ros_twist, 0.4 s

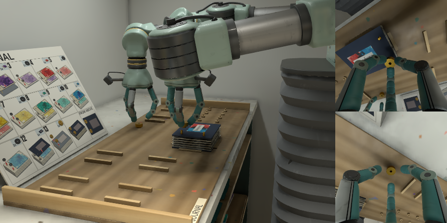R 640 -84 50, 0 0 -100, 1 -100 0, 47, tips 0 -32 146, 27 16 147, -27 15 146. L 453 57 85, 0 0 -100, -6 100 0, 19, tips 0 17 146, 18 -9 147, -13 -9 146. Base. Camera 201 937 325, 31 -92 -23, -95 -32 0

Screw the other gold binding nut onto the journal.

right_twist: {linear: {x: 0.000, y: 0.000, z: 0.000}, angular: {x: 0.00, y: 0.00, z: 0.00}}
right_gripper: {position: 0.048}
right_thumb: {thumb_x: 0.000, thumb_y: 0.000, thumb_z: 0.000}
right_index: {index_x: 0.000, index_y: 0.000, index_z: 0.000}
right_middle: {middle_x: 0.000, middle_y: 0.000, middle_z: 0.000}
left_twist: {linear: {x: 0.006, y: -0.001, z: -0.001}, angular: {x: 0.00, y: 0.00, z: 0.00}}
left_gripper: {position: 0.004}
left_thumb: {thumb_x: 0.000, thumb_y: 0.000, thumb_z: 0.000}
left_index: {index_x: 0.000, index_y: 0.000, index_z: 0.000}
left_middle: {middle_x: 0.000, middle_y: 0.000, middle_z: 0.000}
cmd_vel: {linear: {x: 0.000, y: 0.000}, angular: {z: 0.000}}
